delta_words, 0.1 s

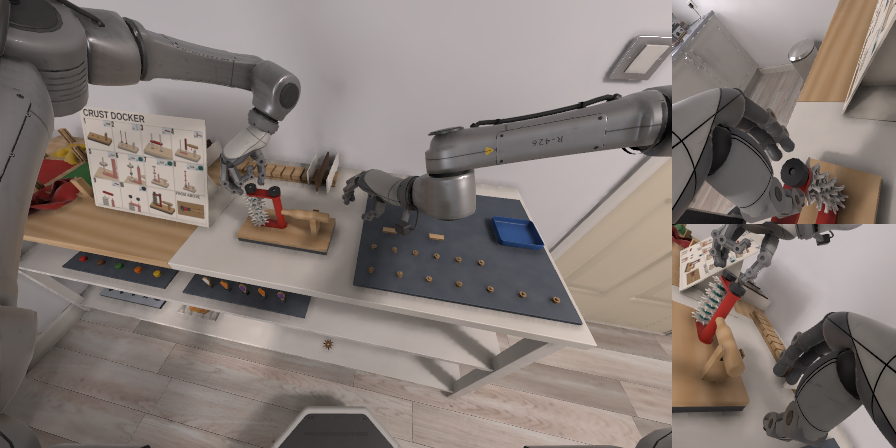R 53 396 440, -28 91 31, -62 -42 66, 40, tips 14 23 134, 26 79 135, 7 79 136, -11 43 71. L -219 363 493, 0 100 1, 83 0 56, 40, tips 14 -23 134, 26 -79 136, 7 -78 136, -11 -43 71. Base. Head 0 46. Camera 529, 0 72 70, 100 0 0

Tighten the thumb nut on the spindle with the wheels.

R right 0 open 1t500499500r500500500 L right 1 down 1 tipnear 1 ccw 23 open 1t500500500m500500500r500500500 B500500500 E500500
